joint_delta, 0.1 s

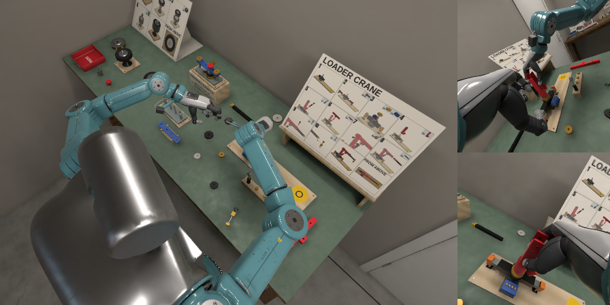R joints 76 -1 -75 74 30 -73 81, 580 113 167, 10 28 -95, 100 -4 9, 24, tips 15 27 124, 24 66 126, 7 66 125. L joints 27 63 -17 111 101 -53 -24, 464 247 205, 11 -41 -91, -64 67 -38, 31, tips 16 -15 107, 16 -78 108, 6 -44 74. Torso joints 349. Base. Camera 78 -275 1043, 35 39 -85, 74 -68 0

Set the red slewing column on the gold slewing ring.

R490501496498491509503486t501507499i500496499m499496499 Lt500500500i500500500m500500500 B500500500
